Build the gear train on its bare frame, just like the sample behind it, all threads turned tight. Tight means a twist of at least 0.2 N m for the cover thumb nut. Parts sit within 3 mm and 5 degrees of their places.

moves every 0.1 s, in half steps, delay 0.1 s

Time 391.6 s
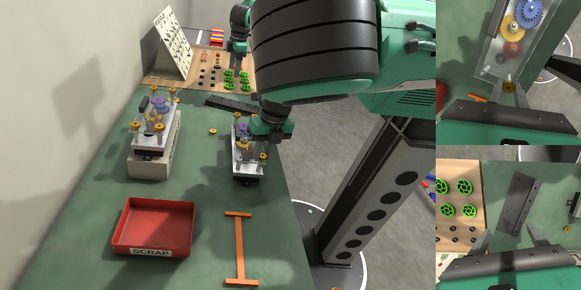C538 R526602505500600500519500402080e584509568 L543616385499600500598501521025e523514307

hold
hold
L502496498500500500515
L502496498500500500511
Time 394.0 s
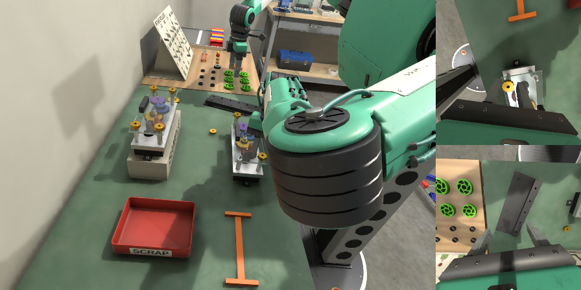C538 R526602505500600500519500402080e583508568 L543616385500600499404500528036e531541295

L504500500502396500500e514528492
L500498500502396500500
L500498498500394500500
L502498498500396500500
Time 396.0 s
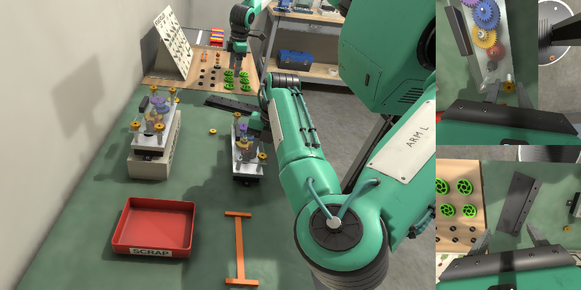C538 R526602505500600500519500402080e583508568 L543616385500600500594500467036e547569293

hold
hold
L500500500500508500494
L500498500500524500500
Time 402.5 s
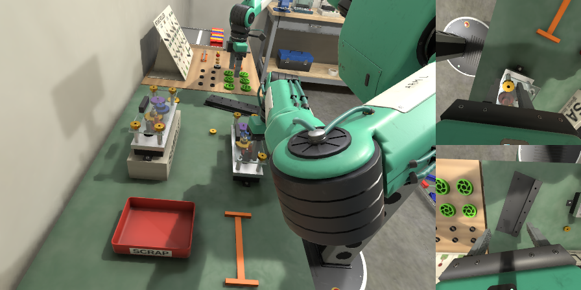C538 R526602505500600500519500402080e583508568 L543616385500600499402500480036e533546294

L504498498500396500500e516534496
L502500500502394500500e518532495
L502500500502394500500e518534495
L500498498500394500500e518534495
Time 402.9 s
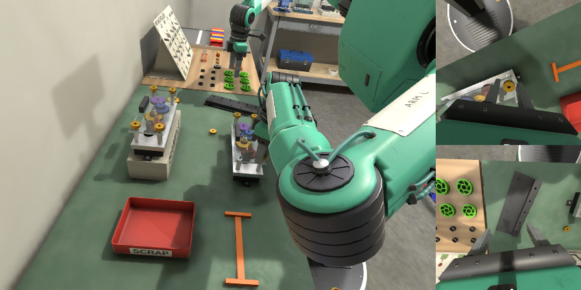C538 R526602505500600500519500402080e583508568 L543616385500600500452500412036e537553293

L502498498500396500500e518534497
L502500498500396502500e518534497
L504502500500396502500e520534499
L502500498500396500500e520534499
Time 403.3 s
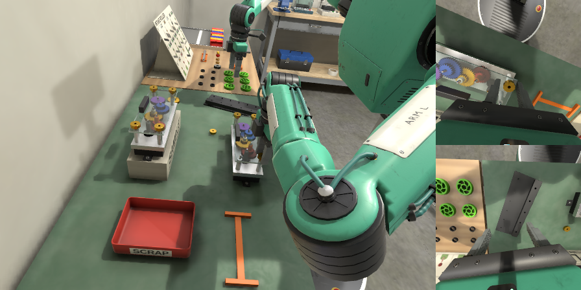C538 R526602505500600500519500402080e583508568 L543616385500600500527500404036e541560293

L502498498502396500500e522534499
L502500498502406502500e520534499
L504500498500426502500e516526502
L504500498500452500500
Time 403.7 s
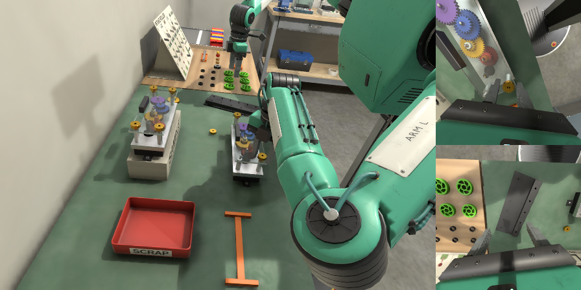C538 R526602505500600500519500402080e583508568 L543616385500600500585500447036e545567292

L502498498500478500500
hold
hold
L502500500500502500485
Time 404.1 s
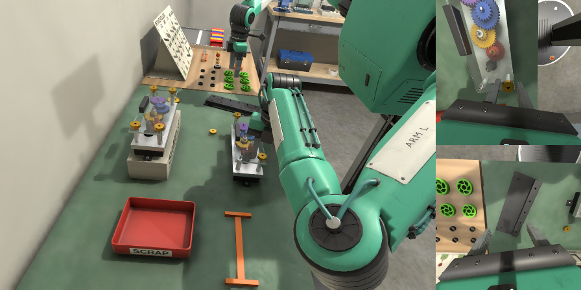C538 R526602505500600500519500402080e583508568 L543616385500600500595500468036e547570293

hold
hold
hold
L502498498500508500494
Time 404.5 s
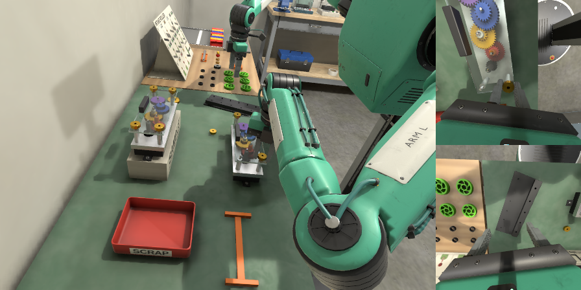C538 R526602505500600500519500402080e583508568 L543616385500600500594500467025e547570293

L504498498500524500500
L502498498500550500500
L502498498500578500500
L502498498500598500500e478462497
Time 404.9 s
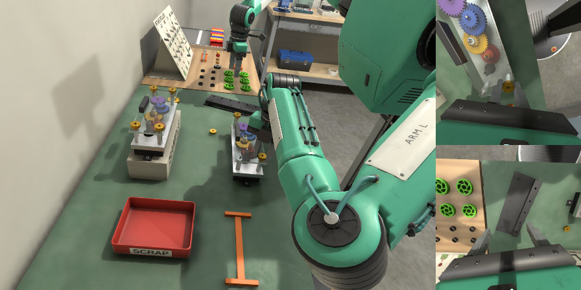C538 R526602505500600500519500402080e583508568 L543616385500600500583500444025e546568293

L500498498500604500500e476458499
L500498500500604500500e476462501
L500498500500604500500e478464503
L500498500500606500500e480464505
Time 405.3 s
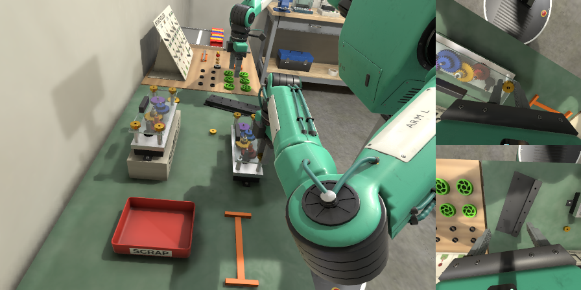C538 R526602505500600500519500402080e583508568 L543616385500600500521500402025e541560292

L500498500500606500500e480466505
L500498502500604500500e480466507
L500498502500606500500e480466509
L500496502500606500500e482466509
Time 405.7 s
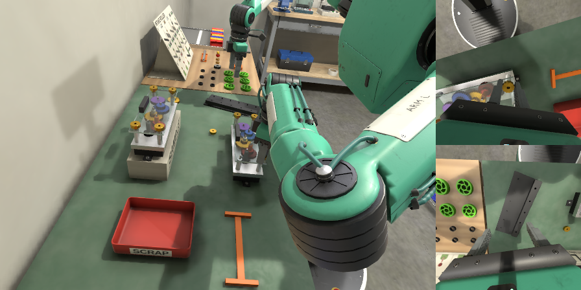C538 R526602505500600500519500402080e583508568 L543616385500600500447500415025e537553293

L500496502500604502500e482466509
L500496504500604502500e482464511
L502496504500606500500e482464511
L502496504500606500500e484466510
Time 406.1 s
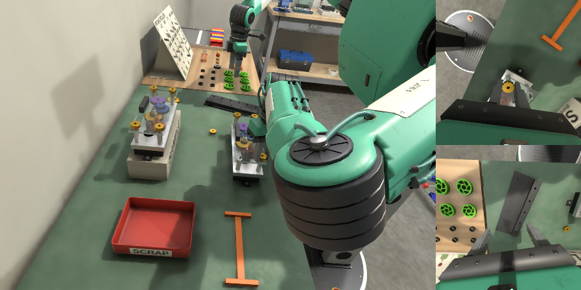C538 R526602504500600500519500402080e583508568 L543616385500600499403500476025e534546294

L502496504500606500500e482466511
L502496504500606500500e482464511
L502496504502604500500e484464510
L504496504502604500500
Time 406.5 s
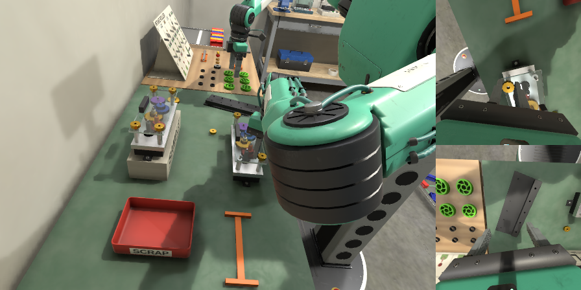C538 R526602505500600500519500402080e583508568 L543616385500600499414500552025e530539296

L504496502500606500500
L504496502500606500500
L504496502500606500500
L504496502500606500500
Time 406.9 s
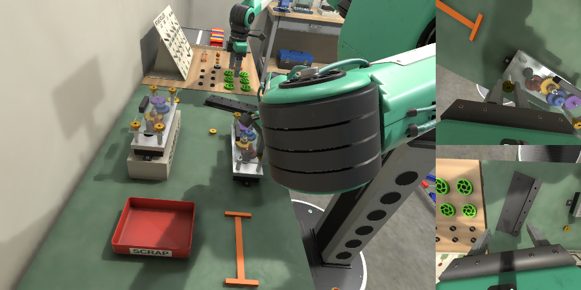C538 R526602505500600500519500402080e584509568 L543616385499600499475500597025e528532298

L504496500500604500500e487456518
L504496500500606500500e487454520
Re490492496 L504496500500606500500e489462520
L502496500498604500500
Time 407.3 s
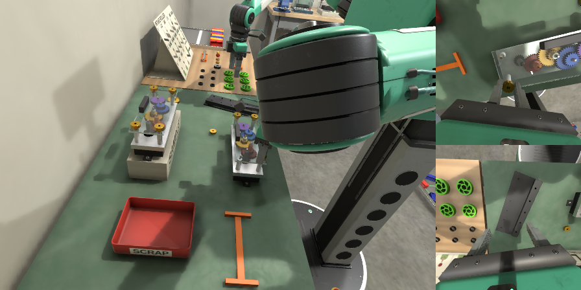C538 R526602505500600500519500402080e584509568 L543616385499600500550500587025e525523302

L502496500498604500500
L502496500500594500500
L502494498500574500500
L502494498500548500500
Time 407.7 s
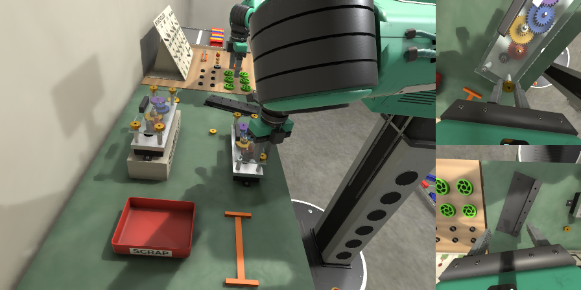C538 R526602505500600500519500402080e583508568 L543616385499600500594501533025e523516306

L502494498500522500500
hold
hold
L502494498500500500514
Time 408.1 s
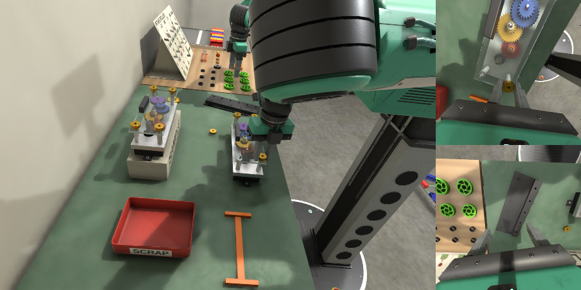C538 R526602505500600500519500402080e583508568 L543616385499600500598501518025e522514308

L502494498500500500511
hold
hold
L502500498500496500500
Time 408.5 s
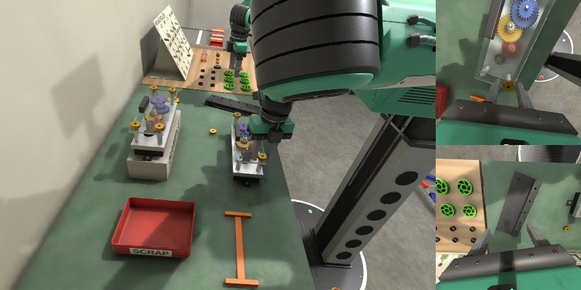C538 R526602505500600500519500402080e583508568 L543616385499600500598501518036e523514308

L502500498500484500500
L502498498500466500500
L502498498500434500500
L502498498500404500500
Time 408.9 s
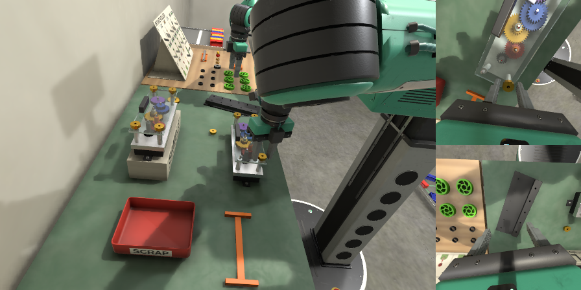C538 R526602505500600500519500402080e583508568 L543616385500600500593501536036e523515307

L502500498500392500500
L502500498500390502500
L502500498500390502500
L502498500502390502500e511534482
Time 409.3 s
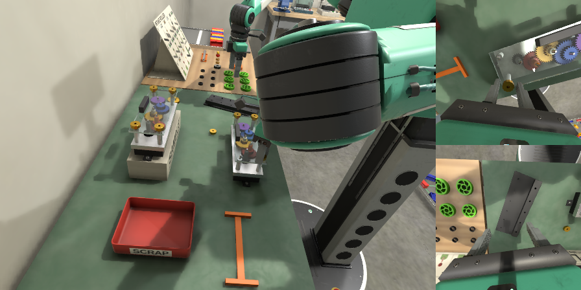C538 R526602505500600500519500402080e583508568 L543616385500600499540501592036e525523302

L502498500502390500500e512532484
L502500500500390500500e510534486
L502500498500390500500e512536488
L502498500500390500500
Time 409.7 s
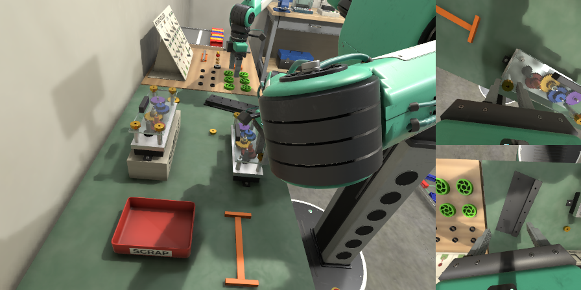C538 R526602505500600500519500402080e583508568 L543616385500600500461500592036e527530299

L502498498500390500500
L502500498500390502500
L502500498500388502500
L502500498500390500500e516532490
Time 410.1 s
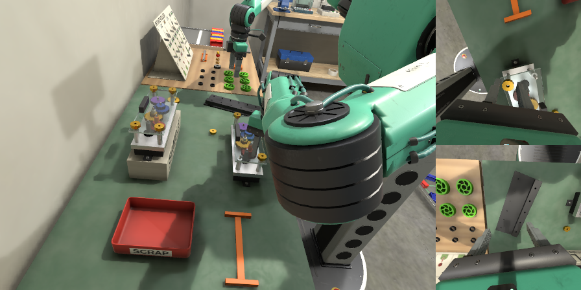C538 R526602505500600500519500402080e584508568 L543616385500600499406500535036e530538296

L502500498502390500500e516530490
L502500498502394500500e516532492
L502500498500412500500e512530494
L502498498500436500500e508518498
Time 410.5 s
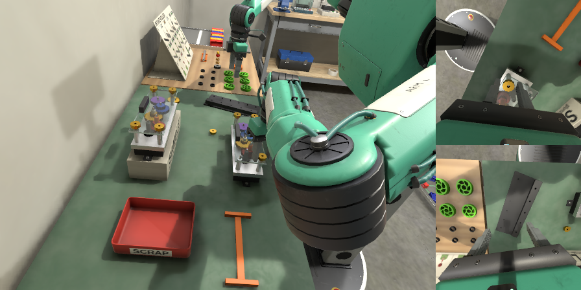C538 R526602505500600500519500402080e583508568 L543616385500600500409500458036e534546294

L502500500500466500500e504510500
hold
hold
L502500498500500502464
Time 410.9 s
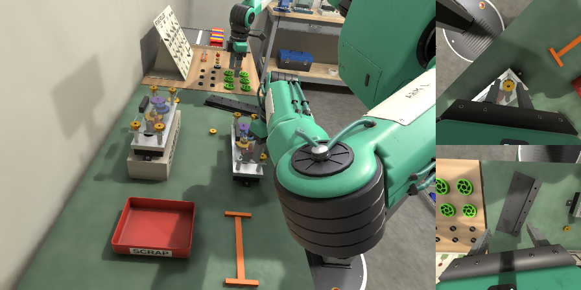C538 R526602505500600500519500402080e583508568 L543616385500600500420500439036e535548294

hold
L504498498
hold
L504498498500504500500
L504498498500518500500
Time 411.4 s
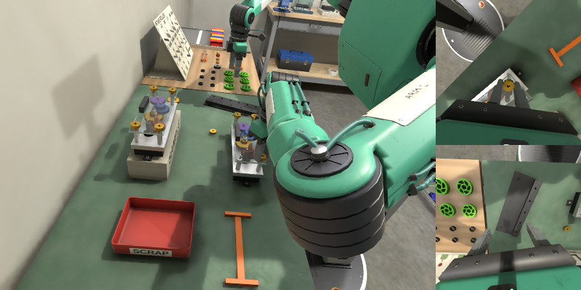C538 R526602505500600500519500402080e583508568 L542616385500600500420499439025e535548294

L504498498500538500500
L502498498500568500500
L502498498500594500500
L502498498500606500500e484462508
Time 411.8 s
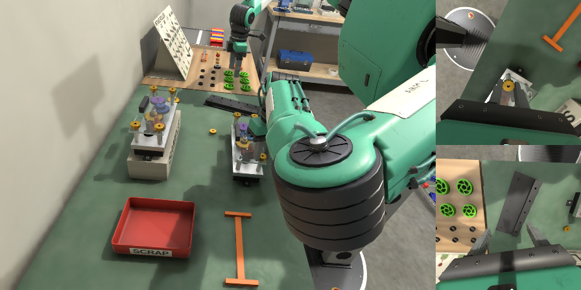C538 R526602505500600500519500402080e583508568 L543616385499600500404499472025e534546294

L502498498498608500500e480458511
L502498498498608500500e482460513
L500498498498608500500
L500498498500608500500
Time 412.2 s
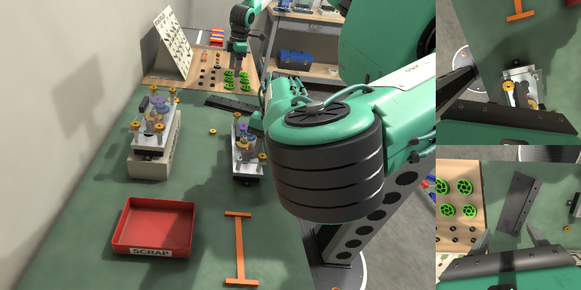C538 R526602505500600500519500402080e583508568 L543616385500600500413500549025e531538296

L500498498500608500500
L498498498500608500500
L498498498498608500500e485460518
L498498498498610502500e483456521
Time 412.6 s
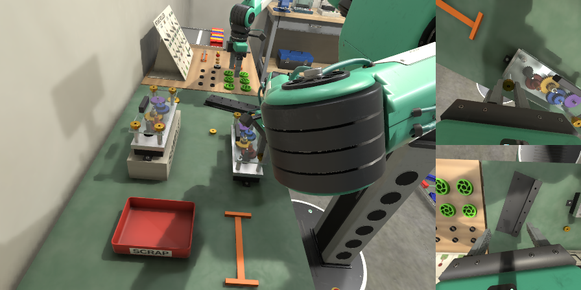C538 R527602505500600500519500402080e583508568 L543616385500600500475500597025e528532298

L498498500500610502500e487460520
Re494498498 L500496500500610500500e487462518
L500496500500608500500e487460520
L502498500500604500500e489464518
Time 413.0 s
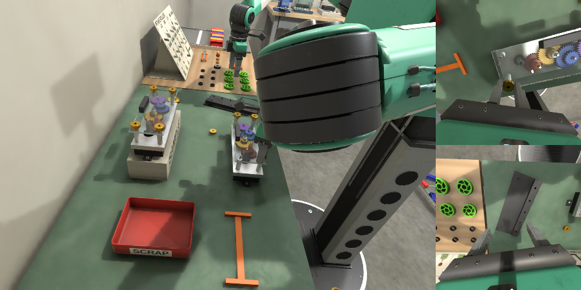C538 R526602505500600500519500402080e583507568 L543616385500600499551501586025e525523302

L502498500500598500500e491464518
L502498498500592500500
L502498498500580500500
L500498498500550500500
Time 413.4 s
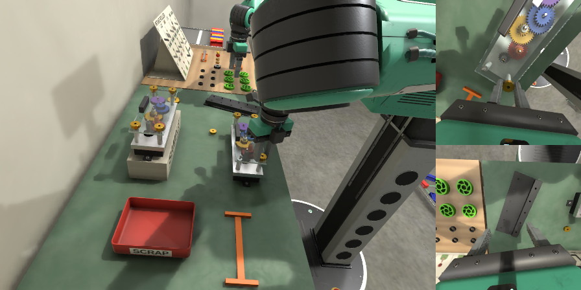C538 R526602505500600500519500402080e583509568 L543616385500600500594500533025e523516306

L500498498500520500500
hold
hold
hold
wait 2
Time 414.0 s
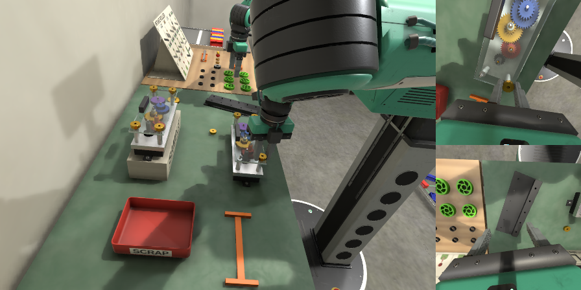C538 R526602505500600500519500402080e583509568 L543616385500600500598500518025e522514308

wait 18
L502498498500502502500
hold
L502496498500502500500
L502496498500502500500
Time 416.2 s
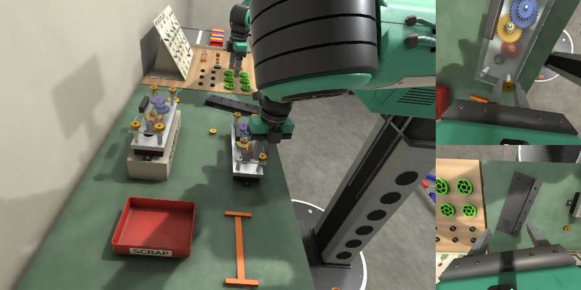C538 R526602505500600500519500402080e583509568 L543616385500600500598500517025e522514308

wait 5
L502494498
hold
hold
L502494498500502500500
L502494498500504500500
hold
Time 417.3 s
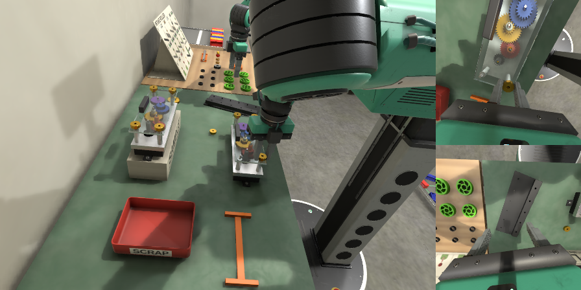C538 R526602505500600500519500402080e584509568 L543616385500600500599500516025e522514308

hold
L502494498500504502500
L502494498500506502500
hold
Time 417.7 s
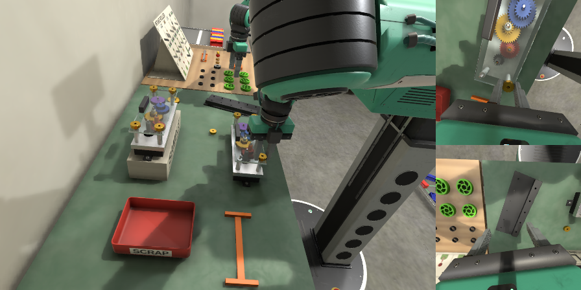C538 R526602505500600500519500402080e584509568 L543616385499600500599501514025e522513308

hold
L502496498500504500500
hold
L502496498500504500500
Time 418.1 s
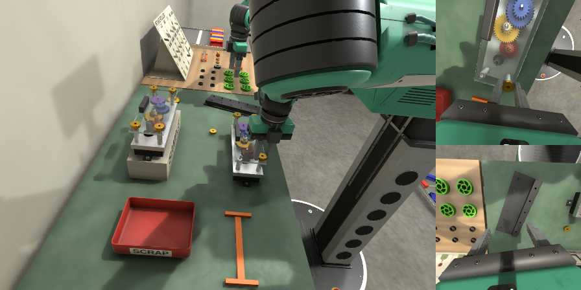C538 R526602505500600500519500402080e584509568 L543616385499600500599500512025e522513308

hold
hold
L502496498500504500500
L502496498500506500500
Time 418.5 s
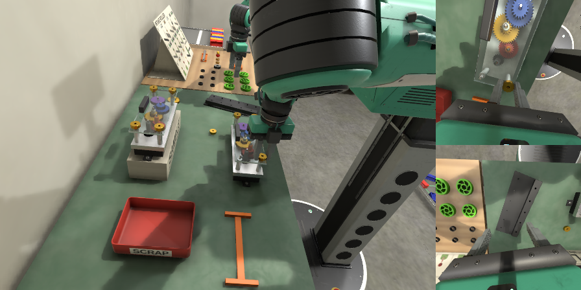C538 R526602505500600500519500402080e584509568 L543616385500600500599500511025e522513308

hold
hold
L502496500500512500500
L502496500500524500500
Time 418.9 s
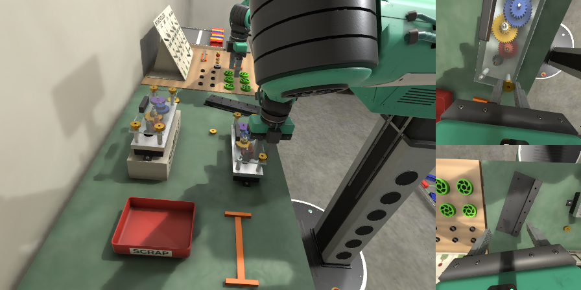C538 R526602505500600500519500402080e584509568 L543616385500600500600500509025e522513308

L502494498500528502500
L504494498500526502515
L504496498500518500511
hold
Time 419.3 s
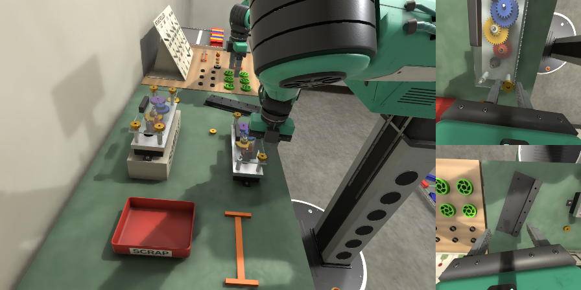C538 R526602505500600500519500402080e584509568 L543615385499600500600501491039e522511310

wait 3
L502498498
hold
L502500498
hold
hold
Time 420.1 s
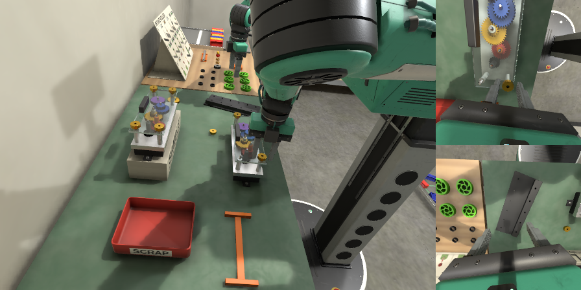C538 R526602505500600500519500402080e584509568 L543615385500600500599500489036e522510310

hold
L502488498500494500500
L502476496500488500500
L502466496502480500500
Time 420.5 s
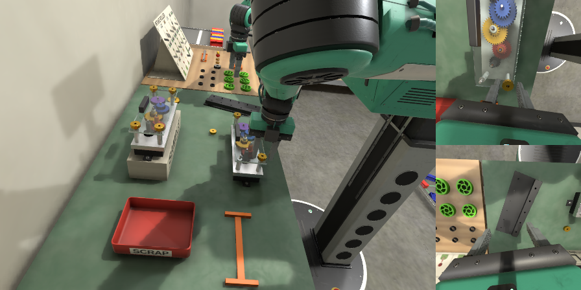C538 R526602505500600500519500402080e584509568 L543614385500600500600500492036e522510310

L498460502502474500500
L490464514500468500500
L483474527500464500500
L477486539500464500500
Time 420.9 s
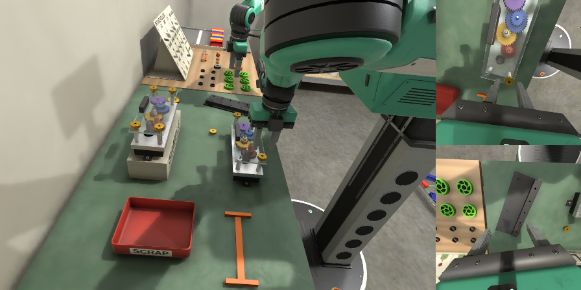C538 R527602505500600500519500402080e584509568 L542607387500600500599500513036e523506308

L471492545500464500504
L469496547500462500500
L469498547502462500497
L469498549502464500500e485506542
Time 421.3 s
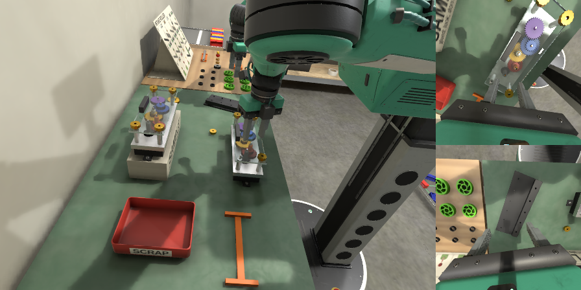C538 R526602505500600500519500402080e583509568 L535605397500600500592500539040e520507314

L469500549500464500500
L467500549500464502500
L469502549500462502500
L467500547502462500500
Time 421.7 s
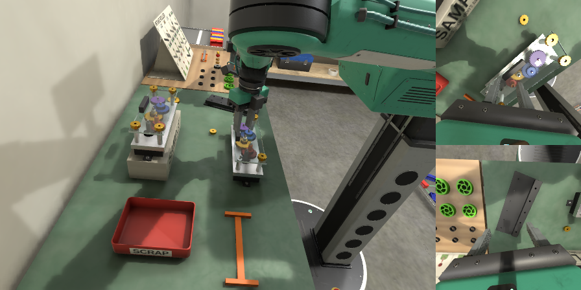C538 R526602505500600500519500402080e583508568 L528606407500600500578500563037e517509324

L467500547502464500500
L467498549500464500505
L469498551500462502503
L471500549500462502500e493508546
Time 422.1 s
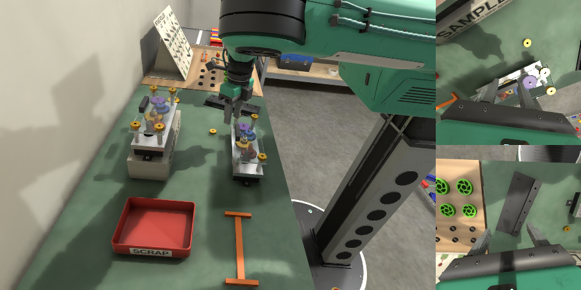C538 R526602505500600500519500402080e583508568 L520606418500600500558500582042e515512332

L471502547500464500500e495506544
Re496498498 L471508547502464500500
L475514547502464502500
L479520547500464502500
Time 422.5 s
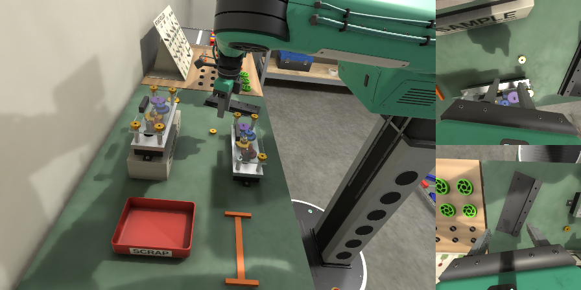C538 R526602505500600500519500402080e584509568 L514607429500600500533500594040e514514342

L481526547500462500505
L485534544500464500500
L489542536500470500500
L495554522502482502497
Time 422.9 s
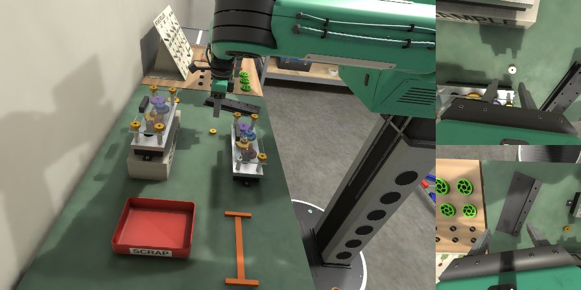C538 R526602505500600500519500402080e583508568 L510614439500600500507500600045e513520352

L498560510502492502500
L500556504e505536520
L500546500
L502534498
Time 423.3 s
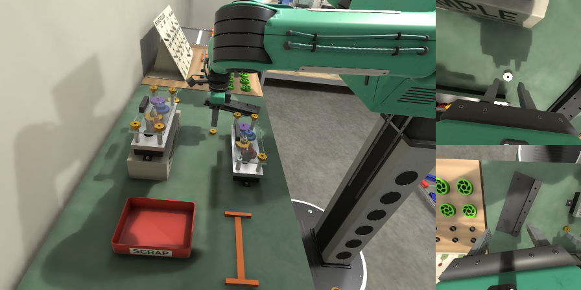C538 R526602505500600500519500402080e583508568 L509626441500600500501500600042e514528358

L504524498
L504512498
hold
hold
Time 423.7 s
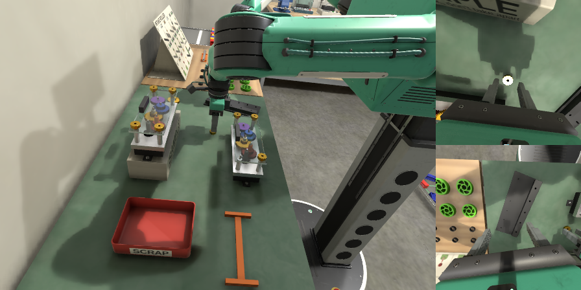C538 R526602505500600500519500402080e583507568 L509631442500600500501500600042e515532359

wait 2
L500504498500498500496
L498510498500496500494
L498516498500494500500
L498518498
L502518498500498500500
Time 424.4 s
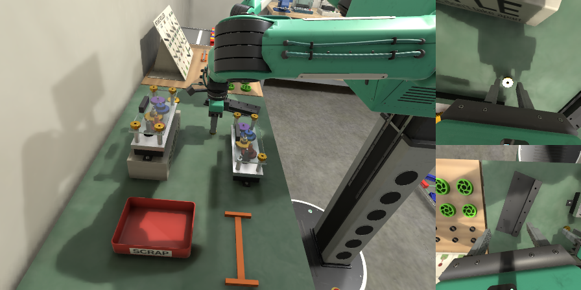C538 R526602505500600500519500402080e583507568 L508633442500600500499500600036e515534359

L502516498
L502512498
L500508498
hold
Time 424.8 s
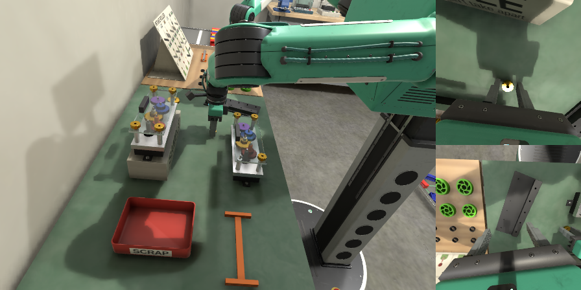C538 R526602505500600500519500402080e583507568 L508637441500600500498500600036e515537360

hold
hold
L504498498500500500464
hold
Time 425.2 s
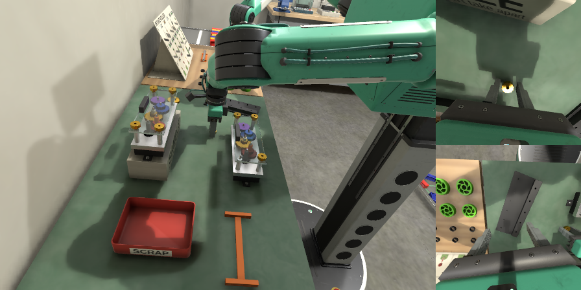C538 R526602505500600500519500402080e583507568 L508637441500600500498500600033e516537360

L502498498
hold
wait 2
L502482498
L502464498e494474500
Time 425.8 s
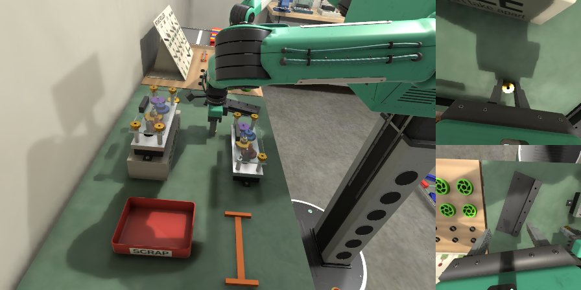C538 R526602505500600500519500402080e583507568 L508637441500600500498500600025e516537360

L500444498
L502430500
L502416500
L504412496e496446490
